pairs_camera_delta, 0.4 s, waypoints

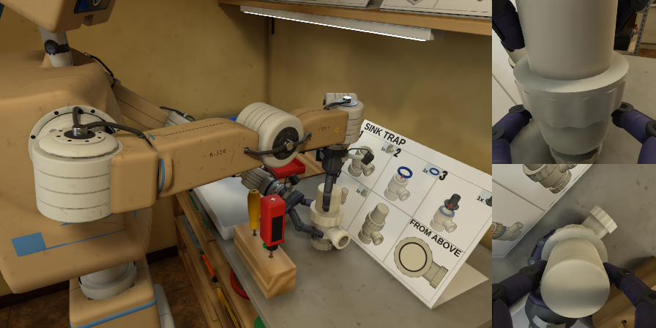R 207 87 862, 1 89 46, -35 44 -83, 52, tips 0 -34 145, 0 35 146. L 207 159 898, 76 50 -41, -62 37 -69, 62, tips 0 39 146, 0 -39 146. Base. Camera 624, -1 -88 -47

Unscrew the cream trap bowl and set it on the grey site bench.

R: position x=+0 y=+1 z=+2 rotation rx=+0.0 ry=+0.0 rz=-0.1 grip=+5 thumb thumb_x=+0 thumb_y=-3 thumb_z=+0 index index_x=+0 index_y=+3 index_z=+0 | L: position x=-1 y=+1 z=+1 rotation rx=+0.2 ry=+0.0 rz=+0.0 grip=-15 thumb thumb_x=+0 thumb_y=-32 thumb_z=-10 index index_x=+0 index_y=+46 index_z=-17 | base forward=+0 left=+0 turn_left=+0.0
